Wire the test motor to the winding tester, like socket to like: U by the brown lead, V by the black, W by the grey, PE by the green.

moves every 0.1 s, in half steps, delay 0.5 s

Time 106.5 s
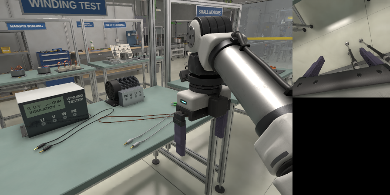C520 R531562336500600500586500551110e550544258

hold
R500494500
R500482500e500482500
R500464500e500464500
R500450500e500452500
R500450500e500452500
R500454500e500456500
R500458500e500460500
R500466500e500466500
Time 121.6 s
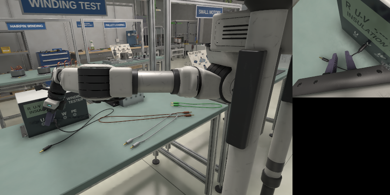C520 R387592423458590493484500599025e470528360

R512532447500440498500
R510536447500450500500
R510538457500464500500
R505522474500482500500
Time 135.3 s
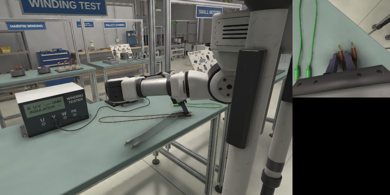C520 R553610480542591503508500400015e475548407

R496472499500496500500e495480495
R490444498500490500500e490468486
R475428493500480500500e484462466
R457430490500468498500e480458447
R436446484500462498500
R421464477500460500500
R406480470500460500500
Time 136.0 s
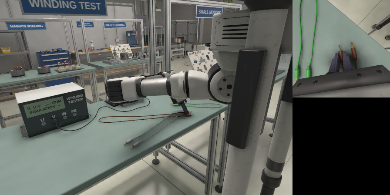C520 R553608480542591504509500400012e475547406

R397494466500460500500e488488394
R391500463500460500500
R391502463500460502500
R391502463500460500500e506494403
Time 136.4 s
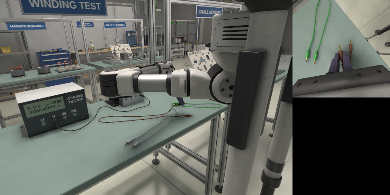C520 R544595478541590513529500404012e471539396

R391500463498462500500
R391500463498462500500
R391500463500460502500e516496428
R389502462500460502500e517492432
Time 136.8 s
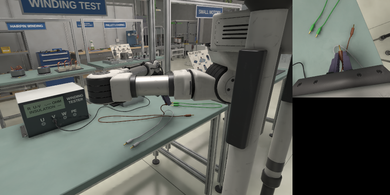C520 R524592471536590524556500417012e468537374

R389502462500460502500e516492440
R389502462500460500500e518498449
R389500462500460500500e517498454
R390500460500460500500e515496462
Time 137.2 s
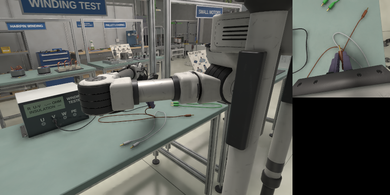C520 R501592463528590533577499436012e470537355

R390500460500460502500e512496468
R391500461500460502500e510498478
R391500461500460500500e508498481
R390500460500460500500e507496485
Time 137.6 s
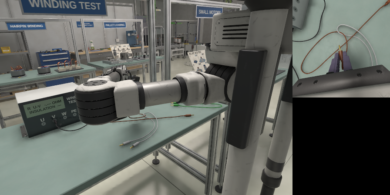C520 R478592455517590539592500461012e474536343

R388502458500460500500e503494493
R390502458500460502500e500492500
R390500460500460502500e497496506
R390498460500460502500e493496513
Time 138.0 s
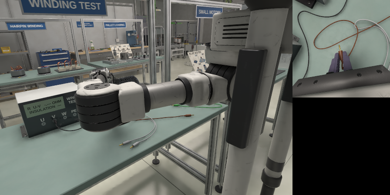C520 R455592446505591542599500489012e477535336

R390498458500460500500e493496515
R390500456500460500500e490498520
R390500460500460502500e489498526
R390506469500464502500e481502543
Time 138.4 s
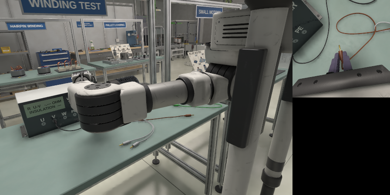C520 R432593437493591542598499518012e478534334

R392516481500470502500e476512559
R402524503500480502500e475516575
R418532523500490502500
R441526533
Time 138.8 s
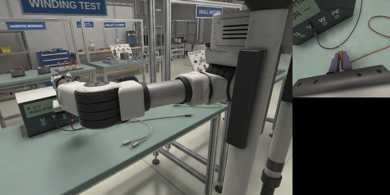C520 R409593428482591538589499545012e476534337

R461514533
R481502523
hold
R500500502
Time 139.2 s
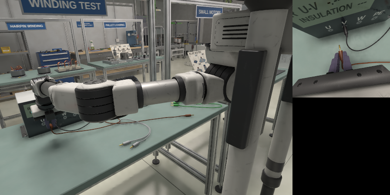C520 R387596424474591533578499563012e472536349

hold
hold
hold
hold
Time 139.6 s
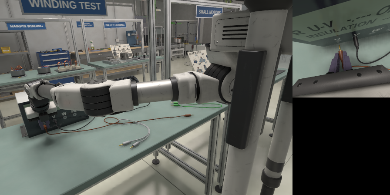C520 R378599430473591532577500564012e469540363

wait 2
R497500506
R492500511498500498500
R489500516
R489500516
R487500516
R486498518
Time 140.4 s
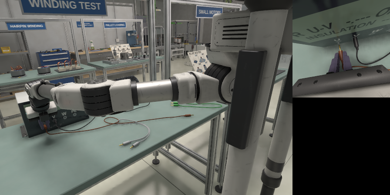C520 R378599430473591532577500564012e469540363

R486498518
R486498518
R489498516
R489500516
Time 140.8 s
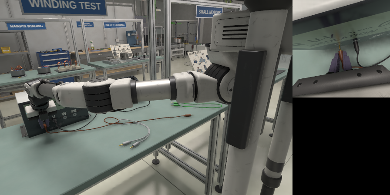C520 R376599432474591532577500564012e469540369

hold
R489500514503500505500
R497498504
R502498498
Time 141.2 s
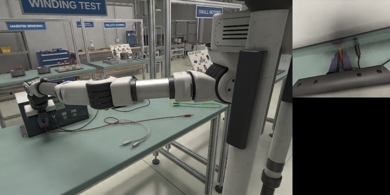C520 R374599435475592531577500564012e468540376

hold
R502498498
hold
hold
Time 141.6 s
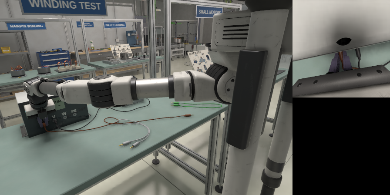C520 R373599435475592531577500564012e469540379

R502498498500500500513
R502498500
hold
hold
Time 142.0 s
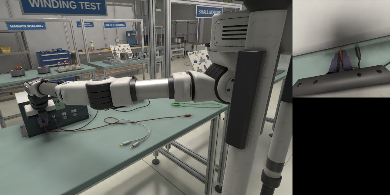C520 R373600435474591531577500564012e468541376

hold
hold
hold
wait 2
R508476491
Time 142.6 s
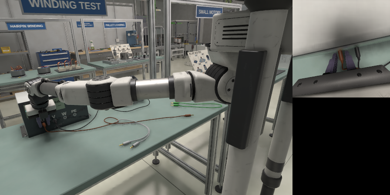C520 R373599436473591531577500564025e469540376

R521454486500504500500e499466451
R553448490500514500500
R585464504500526498500
R605484516500534498500
R612496524500538500500
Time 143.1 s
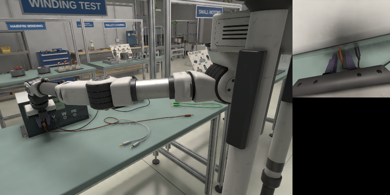C520 R373599435474591531577500564025e468540375

R615502526500540500500e516500440
R615502528500542498500e513502454
R615502528500542498500e513504462
R615500528502540498500e509504465
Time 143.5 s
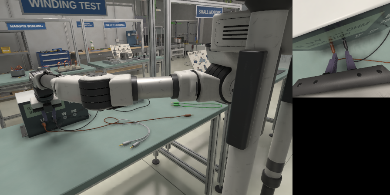C520 R386590435478591534584500554025e469535361

R615502526500540498500e509506473
R615502526500540498500e506506481
R615502526500540498500e505506487
R614502524500540498500e504510491
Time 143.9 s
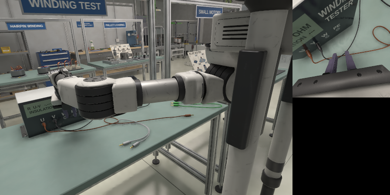C520 R410590440488591539596501528025e472534348

R613502526500542498500e500506498
R615502526500540498500e497504504
R615502524500540498500e496504511
R614500524500540498500
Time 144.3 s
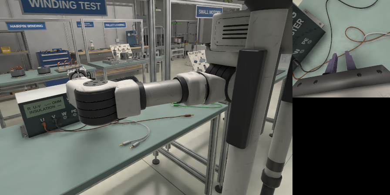C520 R433590446499591542600500501025e474535342

R614502524500540498500
R614502522500540498500e491506527
R612502522500540500500e489502535
R612500522500538500500e488504540
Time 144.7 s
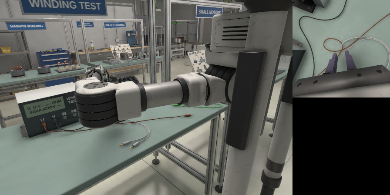C520 R457591451512591540596500472025e475536341

R612502522500538498500e487504546
R612502522500538498500e487504557
R612502522500540500500e486506560
R612500522500540500500e487502569
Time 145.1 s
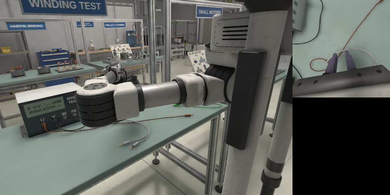C520 R481591456523591535584500446025e473538345

R612502520500538498500e491506578
R610500521500538498500e494506584
R610502521500540498500e497500591
R610508519500540500500
